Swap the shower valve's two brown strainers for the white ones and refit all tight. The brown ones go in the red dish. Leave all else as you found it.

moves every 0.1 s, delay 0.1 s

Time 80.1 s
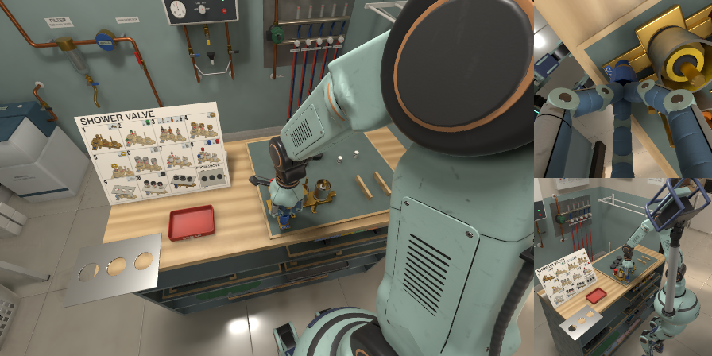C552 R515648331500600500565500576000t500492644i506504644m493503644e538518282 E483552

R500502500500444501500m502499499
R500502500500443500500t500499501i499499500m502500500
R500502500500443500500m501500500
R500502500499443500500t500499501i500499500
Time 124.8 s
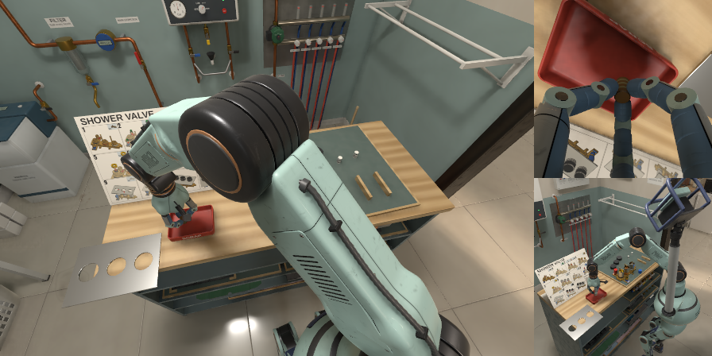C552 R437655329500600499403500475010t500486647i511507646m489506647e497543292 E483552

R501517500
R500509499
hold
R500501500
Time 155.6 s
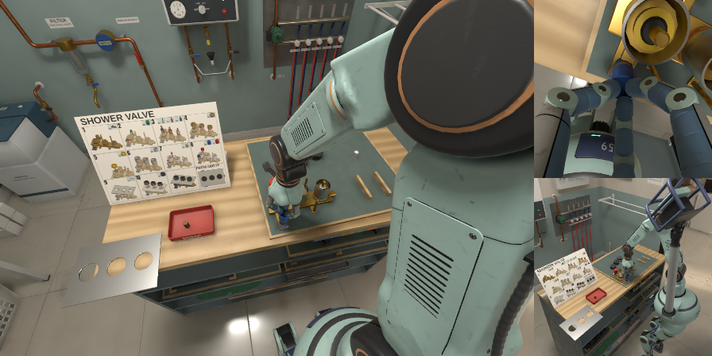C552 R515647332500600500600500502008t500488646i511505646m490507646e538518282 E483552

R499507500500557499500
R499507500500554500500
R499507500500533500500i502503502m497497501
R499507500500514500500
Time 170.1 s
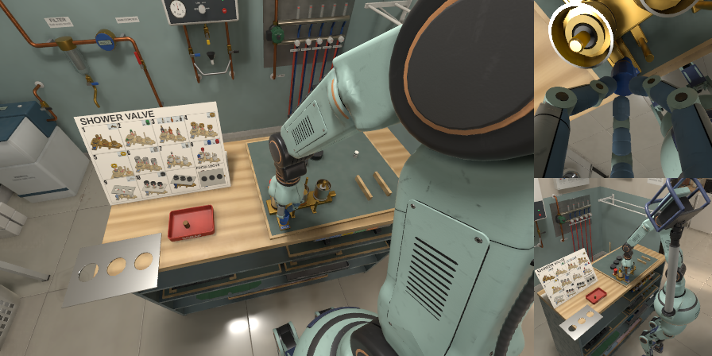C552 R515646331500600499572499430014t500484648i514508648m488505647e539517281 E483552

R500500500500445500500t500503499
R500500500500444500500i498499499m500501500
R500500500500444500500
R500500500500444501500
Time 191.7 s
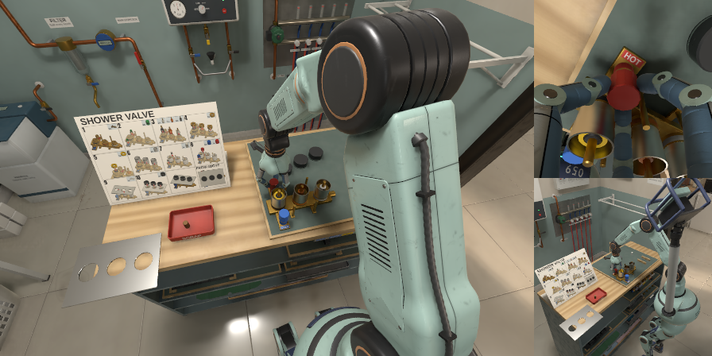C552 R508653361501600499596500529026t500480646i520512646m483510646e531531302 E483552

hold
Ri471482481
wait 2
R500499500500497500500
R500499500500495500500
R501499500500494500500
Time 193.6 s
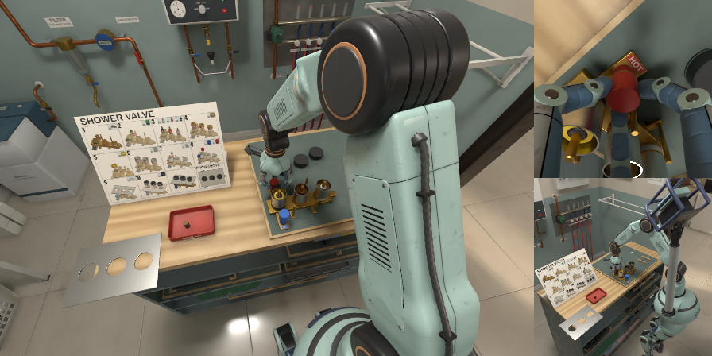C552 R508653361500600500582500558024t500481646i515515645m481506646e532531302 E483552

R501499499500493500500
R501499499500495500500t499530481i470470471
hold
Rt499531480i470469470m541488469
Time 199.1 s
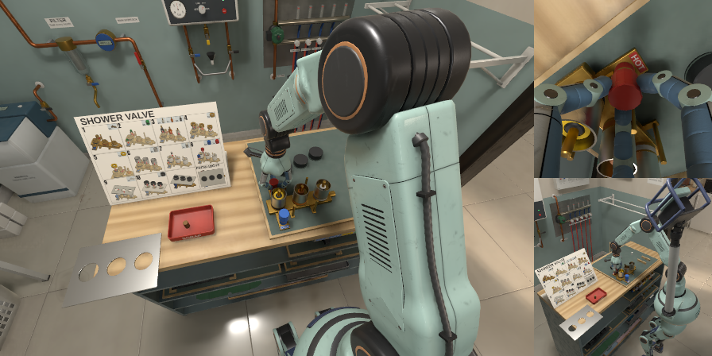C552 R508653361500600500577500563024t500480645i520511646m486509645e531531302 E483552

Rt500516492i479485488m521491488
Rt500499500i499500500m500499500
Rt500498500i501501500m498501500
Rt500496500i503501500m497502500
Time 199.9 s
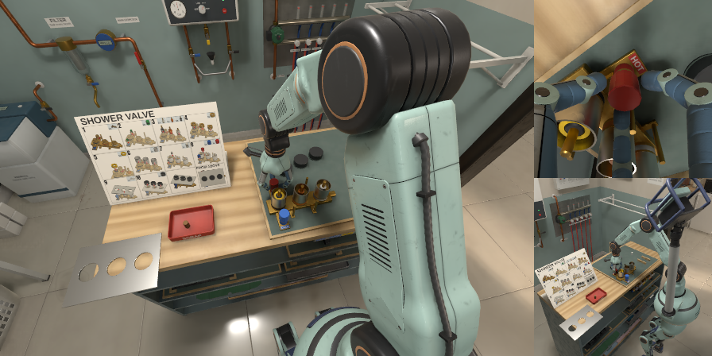C552 R508652361500600500577500564039t500473646i525514647m477512646e532531302 E483552

R500495500m496505500
R499486500m498504500
R499482501
R499486501m501502500
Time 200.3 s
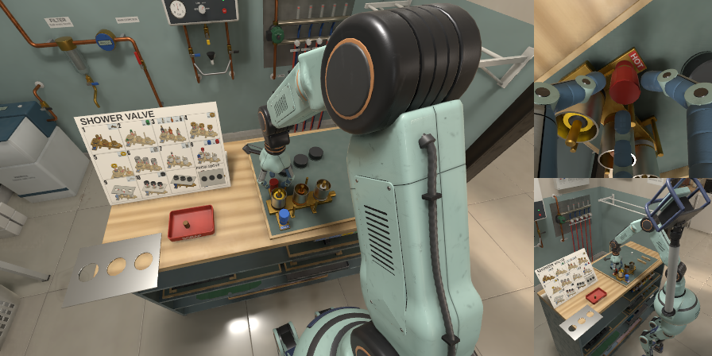C552 R508649361500600500577500564042t500472647i525514647m473516646e532530301 E483552

R499492500500507500500t500512500i489494500m508494501
R499497500500519500500m509493501
R500500500500528500500t500513500i489494500m510493500
R500501500500531500500t500506499m511493499
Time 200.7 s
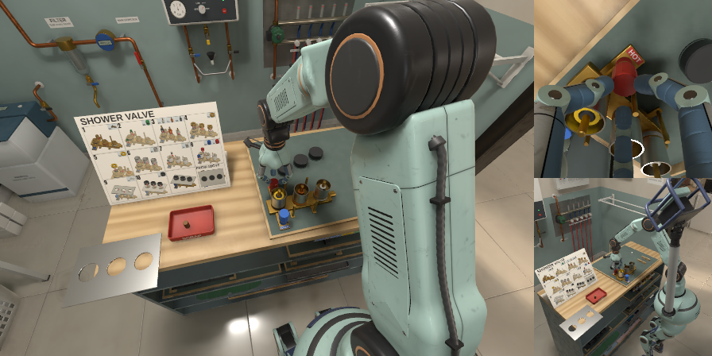C552 R507646361500600500587500549024t500483647i516510647m479512647e533529299 E483552

R500500500500532500500t500503500i496497500m505497500
R500500500500532500500t500501500m505497500
R500500500500531499500t500502499i497498498m502499498
R500500500500531499500t500501500i499500500m503498500
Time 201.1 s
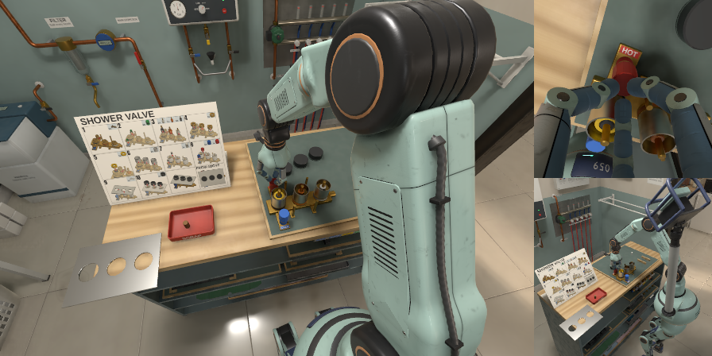C552 R508646361500600500600500503011t500487647i511506647m487508647e533529299 E483552

R500500500500531500500
R500500500500532500500
R500500500500532500500t500499500
R500500500500531500500
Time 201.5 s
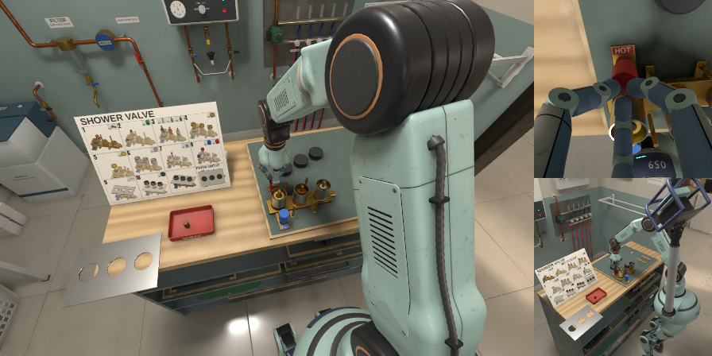C552 R507646361500600499591500458009t500488647i511507647m489506647e532529299 E483552

R500500500500531500500
R500500500500532499500
R500502500500524499500
R500505500500511500500
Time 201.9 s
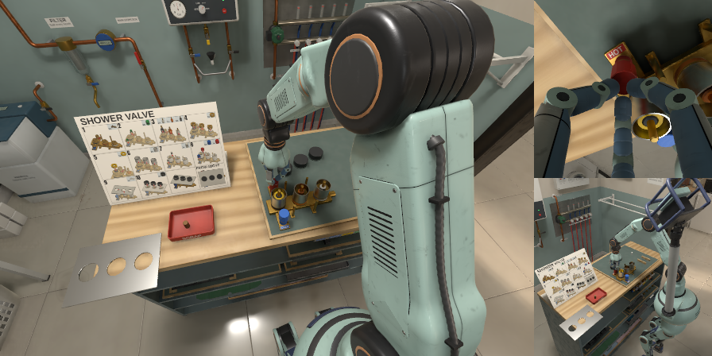C552 R508646361500600499562499422009t500487647i511507647m489506647e532529299 E483552

R500508499
R500508499
R500507500
R500507500500500500500
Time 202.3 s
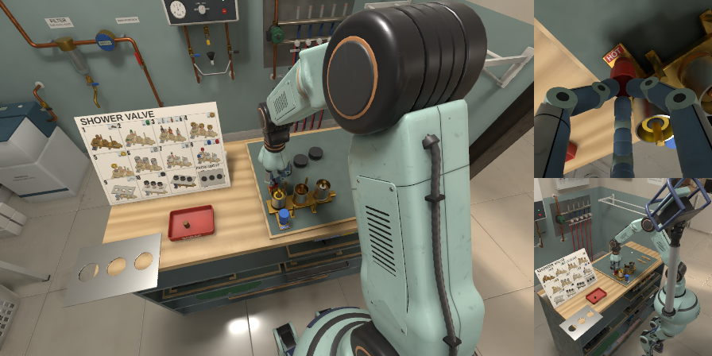C552 R507648361500600500558500418009t500487646i511506647m489506647e532529301 E483552

hold
Rt500501500
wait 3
R500507500500487500500
R500507500499465500500
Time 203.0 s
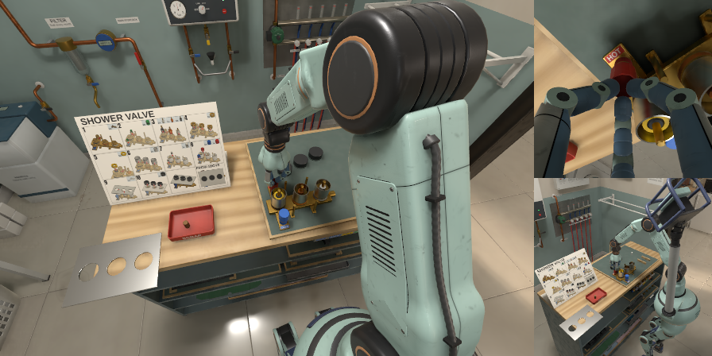C552 R507648362500600500559500420009t500488646i511507647m489506647e532529301 E483552

R499507500499450500500i501499500m500501500
R499507500500445500500
R499507500500443501500
R499506500499443501500t500499501
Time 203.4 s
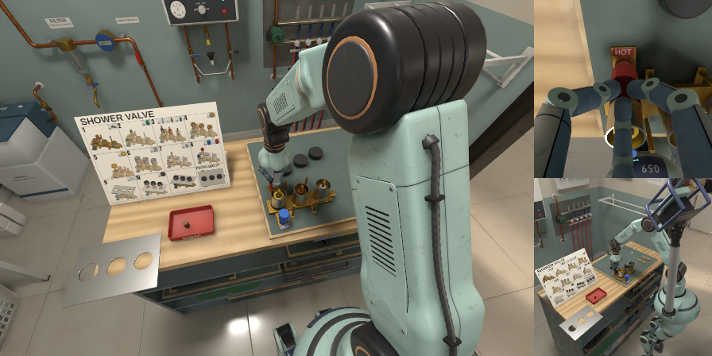C552 R507648361500600500598500478008t500489646i510507646m489506646e532529300 E483552

R500506500499443500500i502498501
R499506500500443500500t500498502
R499506500500442501500t500497502i502498501
R499506501499444501500i503498501
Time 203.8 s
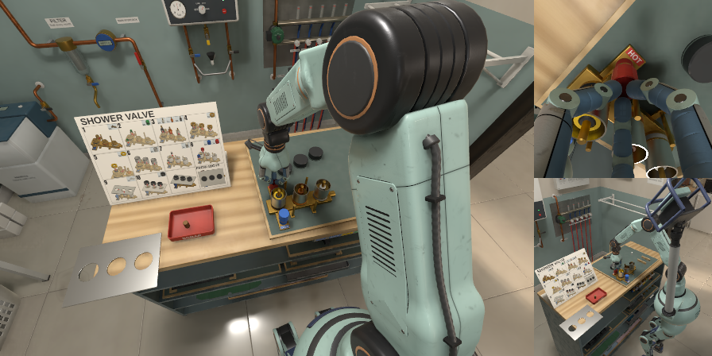C552 R507648361500600500581500559007t500490646i510507646m488506646e532529300 E483552

R499506501499444500500t500495502m501501501
R499506500500443500500m502501501
R499506500500444501500t500495502i503499502
R498507500499443501500t500495502i503500502
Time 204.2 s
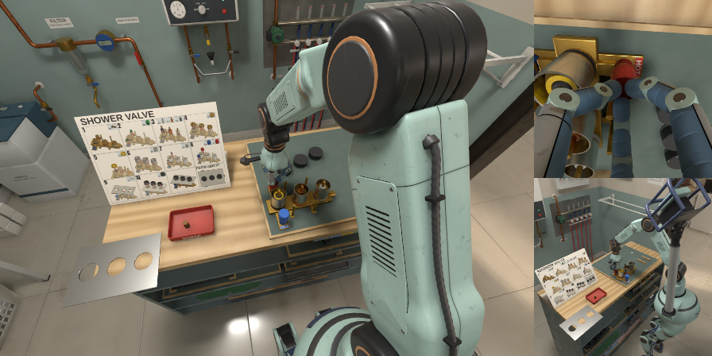C552 R508648362500600500512500599008t500489646i511505646m488505646e532529300 E483552

R498507500499443500500t500494502m503503501
R498507499499442500500i503501502
R498507499499443501500i503502502
R499507499499444501500i504503502m502505501
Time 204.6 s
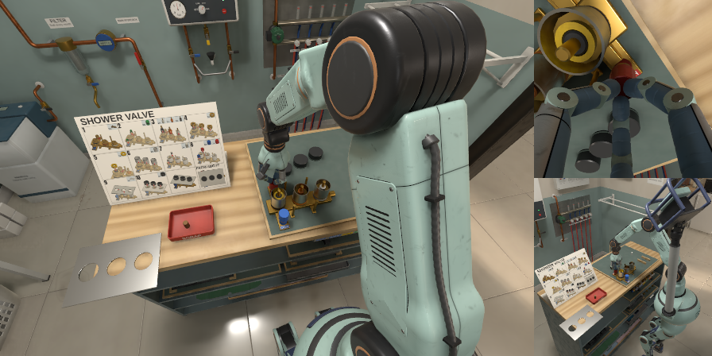C552 R508648362501600500434500575007t500488646i510504646m489504646e532530300 E483552

R499507499499443500500
R499507499499444500500i505504502m501506501
R499506499499444501500t500495502
R499506499499443501500i505505502m500505502
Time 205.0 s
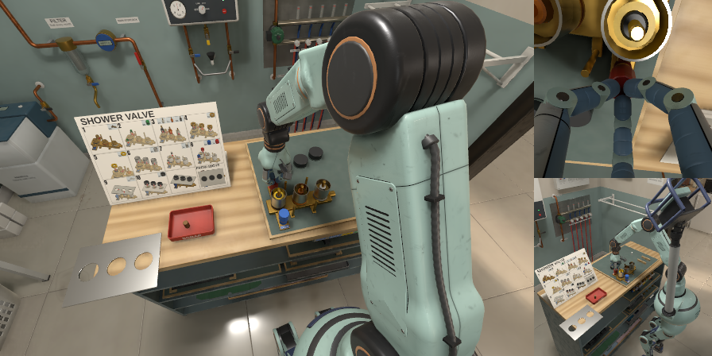C552 R508648362501600500400501503006t500488646i510504646m491506646e532530301 E483552

R499506499500442501500m498504502
R499507500500444501500
R499507500499444500500i504504502m497504502
R499507500499443500500m496503502
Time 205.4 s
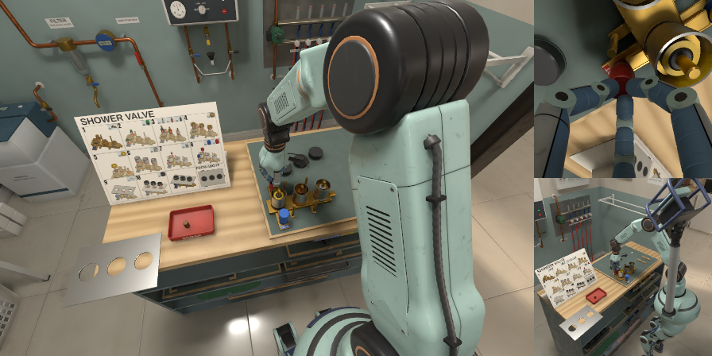C552 R508647362500600500431500428008t500487646i512506646m492507646e532529300 E483552

R499507500499443501500m495503502
R498507500499443501500i503504502
R498507500499456500500t500496503m494503503
R498507499500478500500i502504503
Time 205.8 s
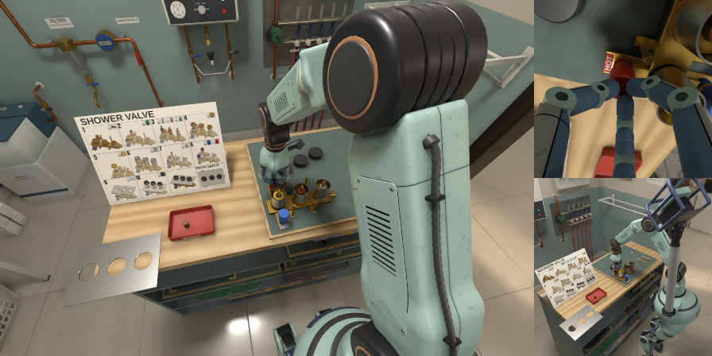C552 R508647362500600500505500400009t500487646i512506646m492508646e532529301 E483552

R498507499t500496503m493502503
Rm493501502
Rm493501502
R498503499
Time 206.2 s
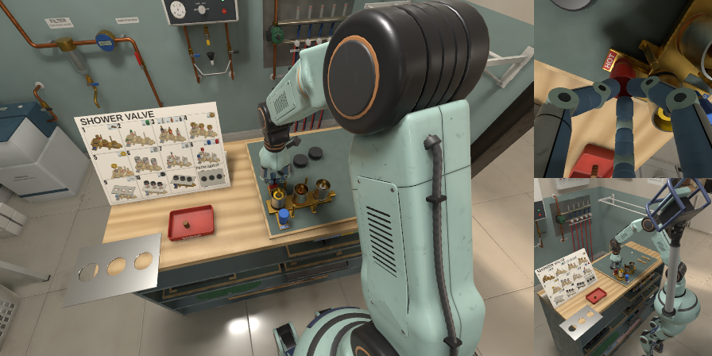C552 R508647362500600501516500401010t500488647i512506647m490508647e532529300 E483552

R498496499i502504502m494500502
R499493500499512500500m496500501
R500494500500534500500t500501499i499500499m502499499
R500498500500549500500t500503498i498497498m505499498
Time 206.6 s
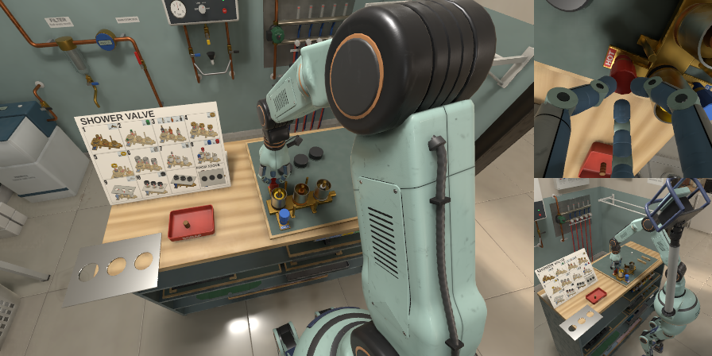C552 R508645361501600500502500400018t500484649i513510649m484508648e533529299 E483552

R500500500500555500500t500503498
R500500500500556500500m503499499
R500500500500555499500
R500500500500556499500
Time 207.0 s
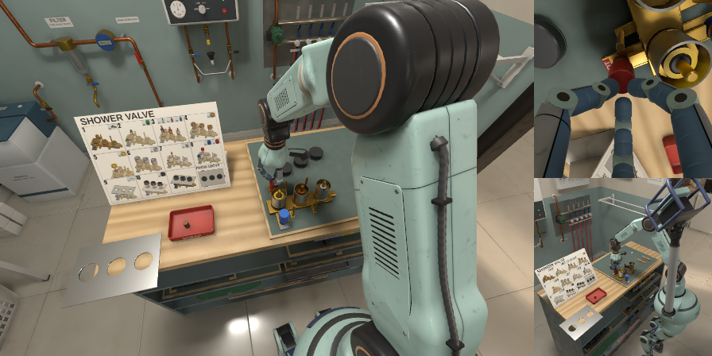C552 R508645361500600500428500430010t500487647i512507647m489507647e533528299 E483552

R500501500500555500500
R500501500500555500500
R500500500500556499500
R500500500500555499500
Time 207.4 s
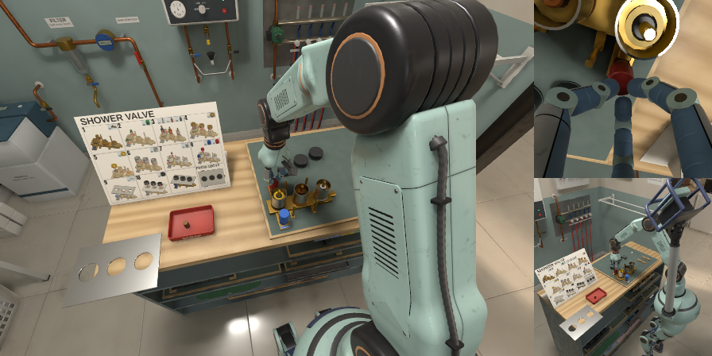C552 R507645361500600499400500506010t500487647i511507647m489507647e533528299 E483552

R500500500500555500500
R500500500500555500500
R500500500500555500500
R500501500500556499500
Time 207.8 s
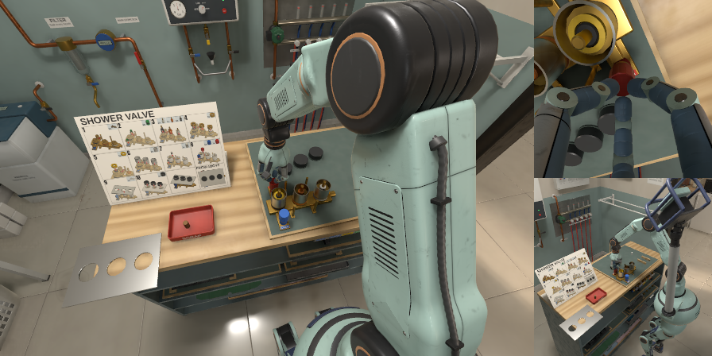C552 R507645361500600499437501578010t500487647i511507647m489507647e533528299 E483552

R500500500500555499500
R500500500501556499500
R500500500501556500500
R500500500500556500500
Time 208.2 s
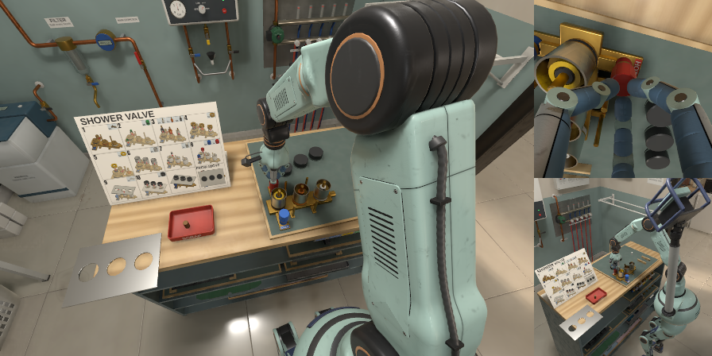C552 R507645361501600500515500599010t500487647i511507647m489507647e533528299 E483552

R500500500500556500500
R500501500500555499500
R500500500500556499500
R500500500500556500500
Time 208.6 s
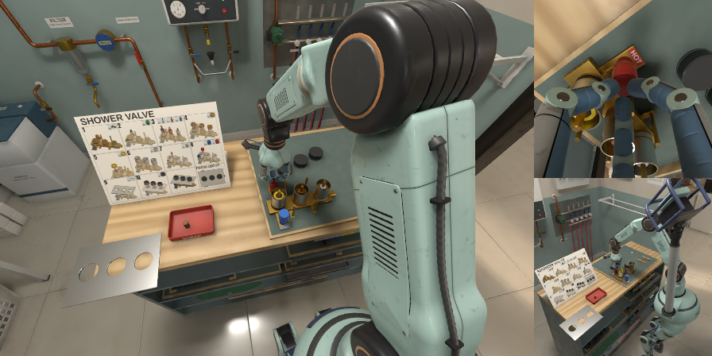C552 R507645361500600499584500555010t500487647i511507647m489507647e533528299 E483552

R500500500501555500500
R500500500501556499500
R500500500500555499500
R500500500500556500500
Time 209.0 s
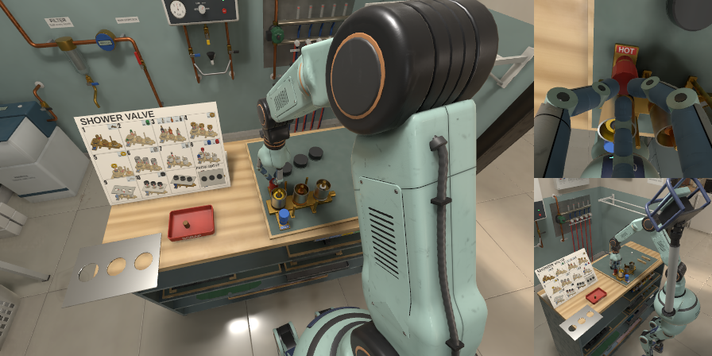C552 R507645361500600500597500476010t500487647i511507647m489507647e533528299 E483552

R500500500500556500500
R500504499500543499500
R500512499500521499500
R500513500500493500500
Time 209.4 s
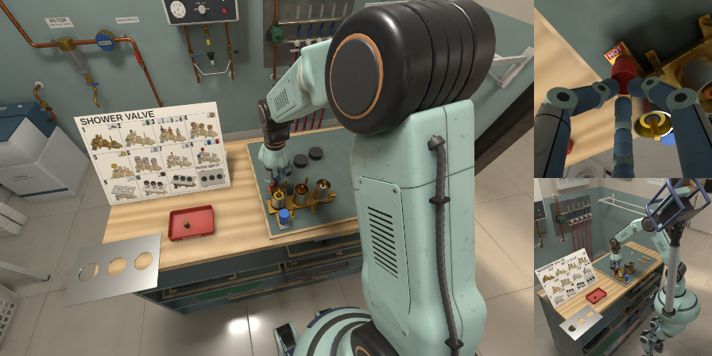C552 R507646361500600499559499419010t500487647i511507647m489507647e532529299 E483552

R500507500500466500500
R500506500500449500500i500499500
R500506500499444500500
R500506500499443500500
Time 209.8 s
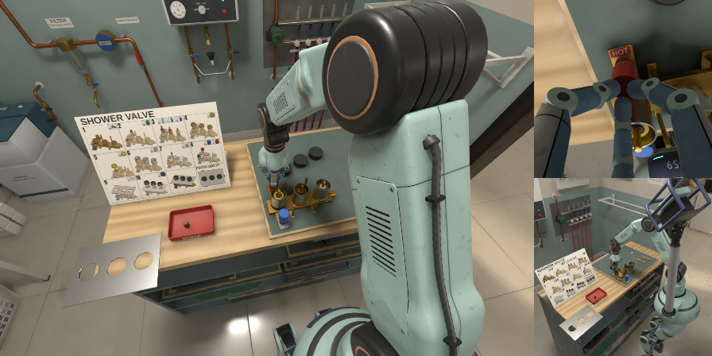C552 R507647362500600500591500459009t500488646i510507646m489506646e532529300 E483552

R500506500499443501500i501498501
R499506500499443501500
R499506501500443500500t500498501i502497501
R499506500500443500500m501500501
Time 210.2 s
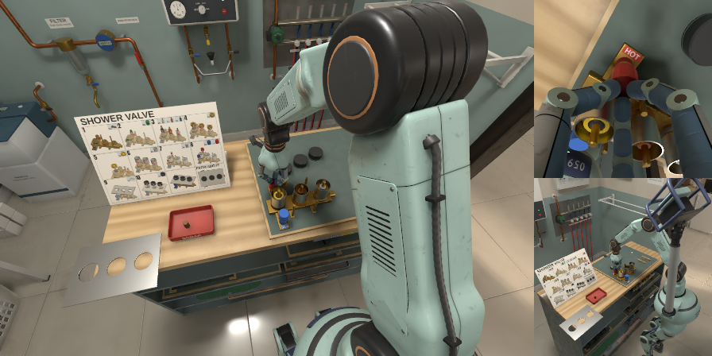C552 R508647361500600500592500540008t500488646i509508646m488506646e532529300 E483552

R499506500499443501500i503497501
R499506500499442501500i503498501m502501501
R498506500499443501500t500497502
R498506500499443501500i503499502
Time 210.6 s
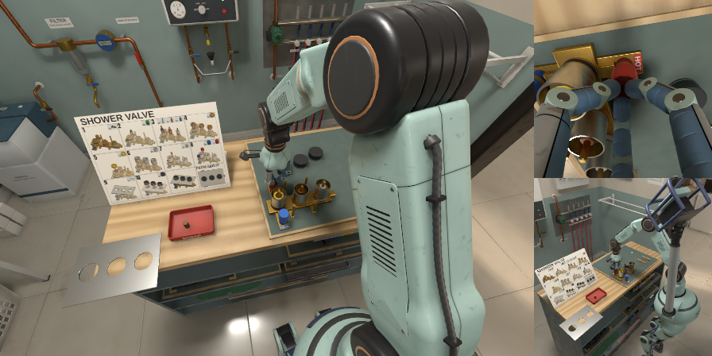C552 R508647361500600500533500594008t500488646i510505646m488505646e532529300 E483552

R498506500499442501500
R498507500500443501500i503501501
R498507500500442501500i504501501m503503501
R498507499499444500500i504502501
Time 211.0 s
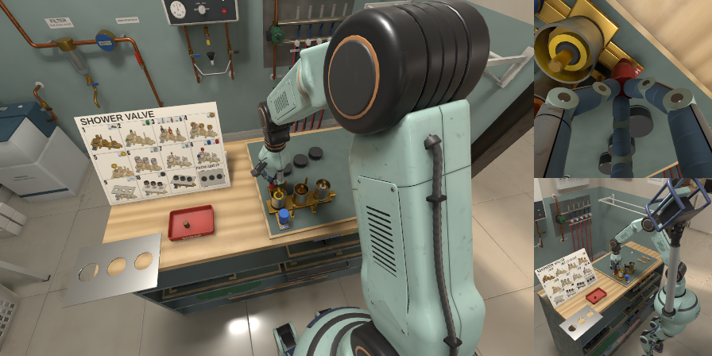C552 R508647362500600500452500588007t500488647i510504646m489504647e532529300 E483552

R498507500499443500500
R498507499499443501500i503502501m502504500
R499507499499443501500m501505501
R499507500499443500500i502502501
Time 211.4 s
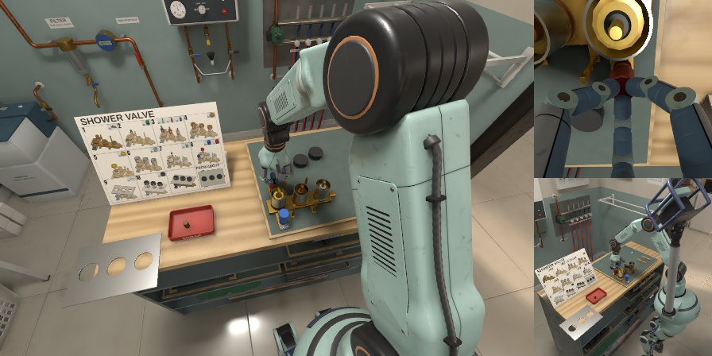C552 R508647362500600500403500523008t500488647i511505646m491506646e532529300 E483552

R499507500500444501500
R498507500499442501500m498503501
R498507500499443501500i502503501
R498507500499444501500m497503501
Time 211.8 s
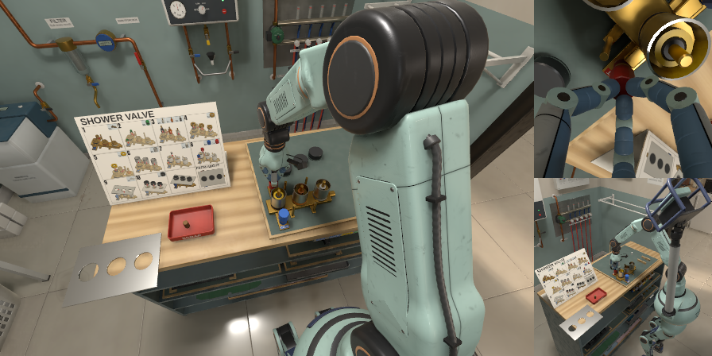C552 R508647362501600500418501443008t500487647i512505646m492507646e532529300 E483552

R498507500499443501500i501503501
R498507500499444501500m497502501
R498507499499442501500i500502501m496501501
R498507499499455501500t500497501
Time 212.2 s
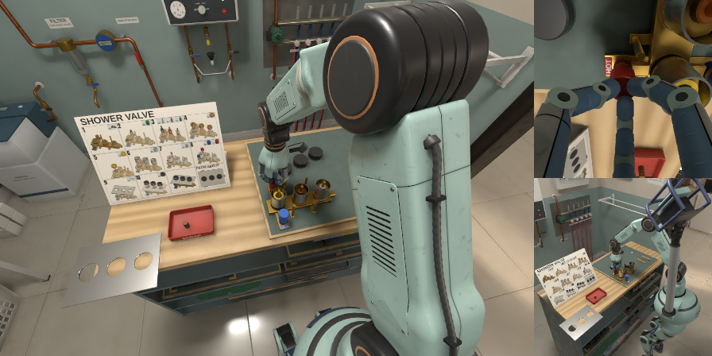C552 R508647362501600500486500401009t500488647i512506647m491508646e532529300 E483552

R497507499499477500500
Ri499502501m497500501
hold
Rm497500502
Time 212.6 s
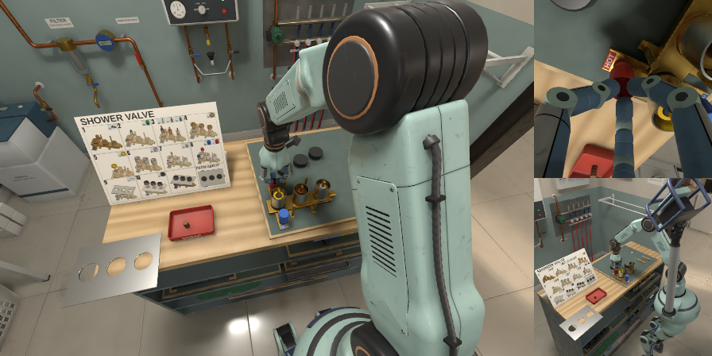C552 R508647362501600500516500401010t500487646i512506647m490508646e532529300 E483552

R498503499
R498495499i498502502m496499502
R498492500500512501500i498502501
R500494500500534501500t500501500i499499500m500499500
R501498500500550500500i500498499m502500499
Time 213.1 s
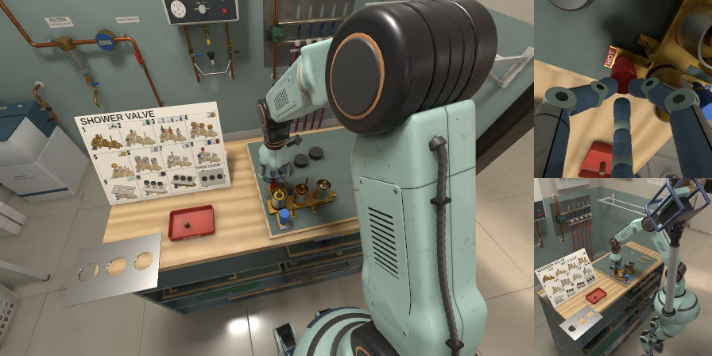C552 R507645361500600500502500400013t500485647i511508648m486506648e533528299 E483552

R500500500500556499500t500502500
R499500500500556499500t500501499i500499499m502500499
R500500500500556500500
R500500500500555500500
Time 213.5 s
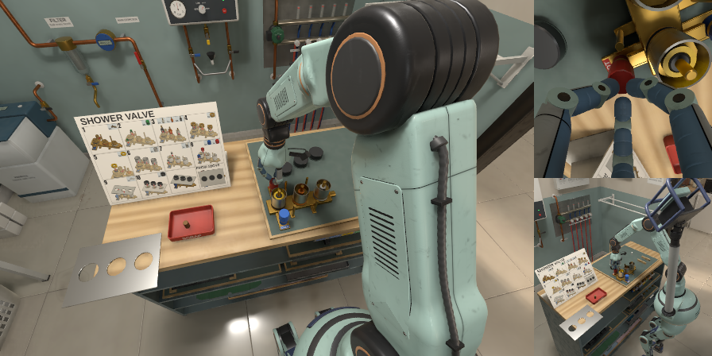C552 R507645361500600499428500430009t500487647i511506647m489507647e533528299 E483552

R500501500500555499500
R500501500500556499500
R500500500500556500500
R500500500500555500500
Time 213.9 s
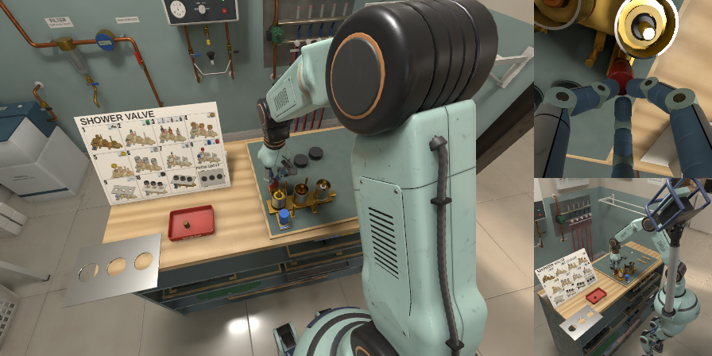C552 R508645361500600499400500507009t500487646i511506647m489507647e533528299 E483552

R500500500500555499500
R500500500500555499500
R500500500500556500500
R500500500501555500500
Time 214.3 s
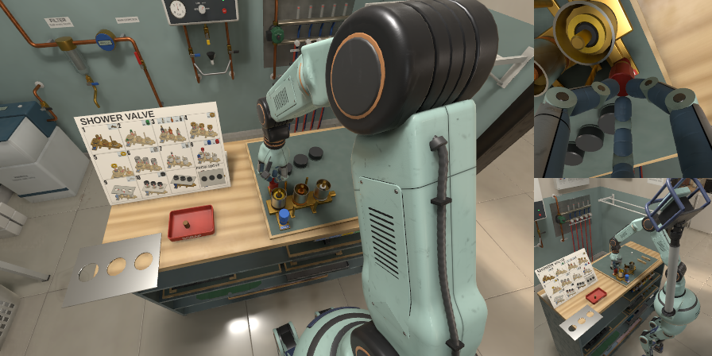C552 R507645361500600499437501577009t500487646i511506647m489507647e533528299 E483552

R500500500500556499500
R500501500500556499500
R500501500500556500500
R500500500500556500500
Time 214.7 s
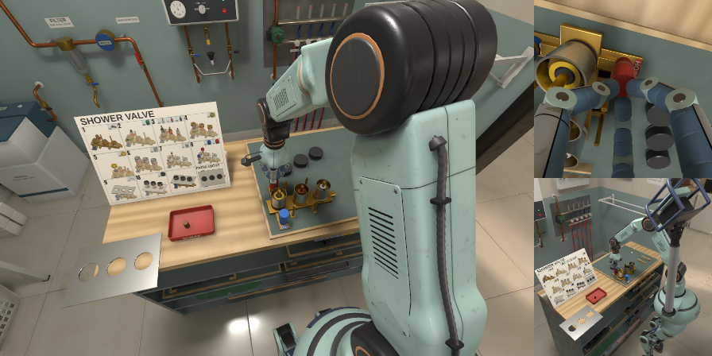C552 R507645361501600499516501599009t500487646i511506647m489507647e533528299 E483552

R500500500500555499500
R500500500501555499500
R500500500501555500500
R500500500500555500500
